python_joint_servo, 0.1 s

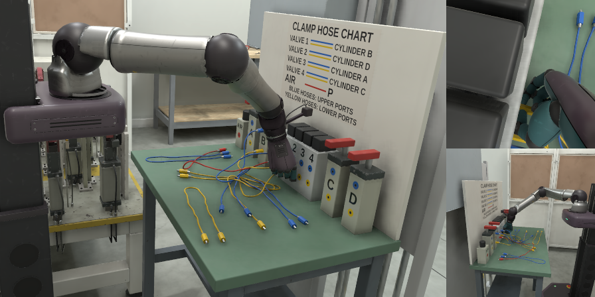R joints 48 88 63 84 76 -56 -18, 650 -95 904, 51 41 -76, -20 -80 -57, 0, tips 15 37 105, 18 59 108, 6 45 63, -10 43 56, -22 42 51. Torso joints 847. Base. Camera -161 -1027 1393, 49 81 -33, 86 -50 7
arm.servo_j([0.831, 1.531, 1.098, 1.458, 1.323, -0.975, -0.315])
arm.gripper.move(0.000)
arm.move_thumb(0.015, 0.037, 0.105)
arm.move_index(0.018, 0.059, 0.108)
arm.move_middle(0.006, 0.045, 0.063)
arm.move_ring(-0.010, 0.043, 0.056)
arm.move_little(-0.022, 0.042, 0.051)
torso.move(0.847)
base.move(0.000, 0.000, 0.000)

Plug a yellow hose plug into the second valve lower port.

arm.servo_j([0.819, 1.534, 1.105, 1.427, 1.330, -0.972, -0.335])
arm.move_thumb(0.021, 0.061, 0.087)
arm.move_index(0.024, 0.033, 0.088)
arm.move_ring(-0.010, 0.044, 0.056)
arm.move_little(-0.021, 0.042, 0.051)
